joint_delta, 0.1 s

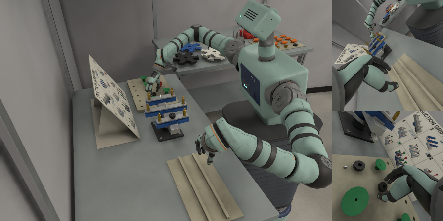R joints 71 87 -64 112 100 -50 21, 527 -271 23, 1 0 -100, 80 60 0, 36, tips 12 15 105, 18 64 105, 4 63 105. L joints 39 82 -1 99 157 -114 -15, 442 356 140, 1 0 -100, -13 99 0, 36, tips 13 -15 104, 18 -64 105, 3 -63 105. Torso joints 179. Base. Camera 656 911 750, -13 -80 -58, -98 18 -3

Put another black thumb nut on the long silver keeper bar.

R498494499497493502502499t500500500i500500500m500500500 L500500500500500500500501t500500500
